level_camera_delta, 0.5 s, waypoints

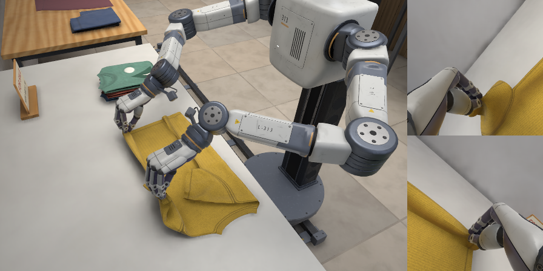R -253 633 734, -28 95 -16, -81 -32 -49, 0, tips 14 38 125, 20 51 126, 4 51 126, -12 47 122, -28 49 109. L -108 578 446, -19 93 -32, 90 30 32, 0, tips 14 -37 125, 21 -51 126, 5 -49 126, -12 -47 122, -28 -49 109. Base. Camera 685, 0 67 74, 100 0 0

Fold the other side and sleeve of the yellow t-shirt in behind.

R524499514491500513500t503526489i499485494m500494497r500500500l500500500 L556494534491469512501t503475490i498514494m500507497r500500500l500499500
